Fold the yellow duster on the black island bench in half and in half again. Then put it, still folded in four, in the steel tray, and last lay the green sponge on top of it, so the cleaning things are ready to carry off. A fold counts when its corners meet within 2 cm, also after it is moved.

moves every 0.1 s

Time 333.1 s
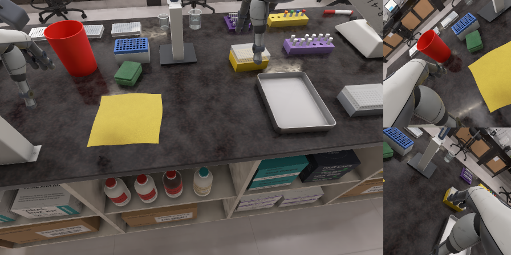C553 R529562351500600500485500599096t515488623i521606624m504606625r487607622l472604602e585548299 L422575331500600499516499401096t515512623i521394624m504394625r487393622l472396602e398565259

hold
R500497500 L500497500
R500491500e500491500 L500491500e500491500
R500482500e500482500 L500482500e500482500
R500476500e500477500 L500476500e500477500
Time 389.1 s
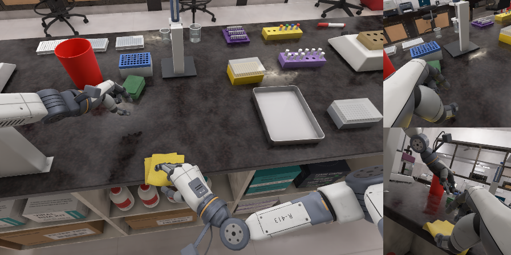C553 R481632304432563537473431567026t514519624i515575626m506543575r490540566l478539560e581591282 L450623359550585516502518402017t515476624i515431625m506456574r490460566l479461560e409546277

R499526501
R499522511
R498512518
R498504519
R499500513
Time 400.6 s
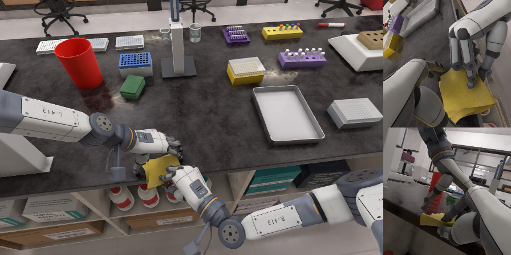C553 R481638307431561538473429565000t515533625i517552626m506544570r490541562l478540556e579593282 L476639320500600500409500459096t515518620i521388621m504388622r487387619l472390598e420540285

L500492500
L498486500
L496479500
L492479500500496497500e484489487
L487485500500491494500
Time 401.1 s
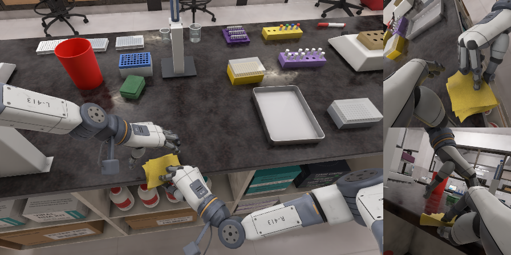C553 R481638307431561538473429565000t515533625i517552626m506544570r490541562l478540556e579593282 L475632320501600500409501458096t515518620i521388621m504388622r487387619l472390598e417534282

L482491500499487491500
L479494500499486490500
L478495500499486490500
L478496500499487491500
L479496500499487491500
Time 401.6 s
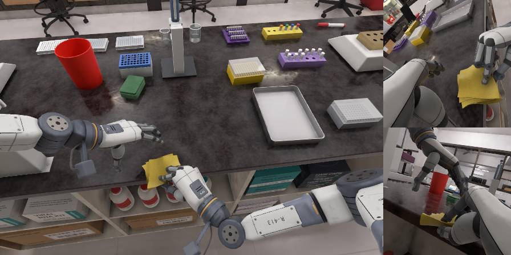C553 R481638307431561538473429565000t515533625i517552626m506544570r490541562l478540556e579593282 L464628320519598502425516436096t515518620i521388621m504388622r487387619l472390598e402540269

L481497499499488492500
L486498500499492494500
hold
L499500500
hold
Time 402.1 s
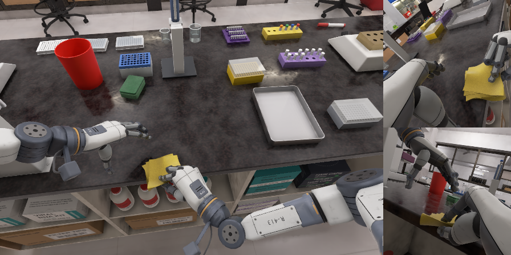C553 R481638307431561538473429565000t515533625i517552626m506544570r490541562l478540556e579593282 L459627319527596503434521427096t515518620i521388621m504388622r487387619l472390598e396544261

hold
Li500501500m500502500
Lt500499501i498502501m500522500r500508502l500501501
Lt500497502i496504502m500551487r500544497l502524509
Lt500495503i495505502m501560465r502569471l505558500
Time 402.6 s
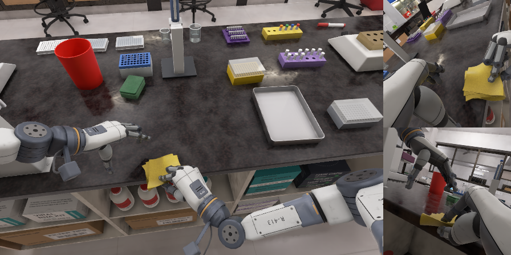C553 R481638307431561538473429565000t515533625i517552626m506544570r490541562l478540556e579593282 L459627319527596503434521428092t514516621i518390622m504427616r487417620l473405606e396544261

Lm502542459r502558452l507566470
Lr502526453l505543455
Li499501500r501505474l502513465
Lm501502493l500501487
Lt500497501i500501500m500501494l501499494
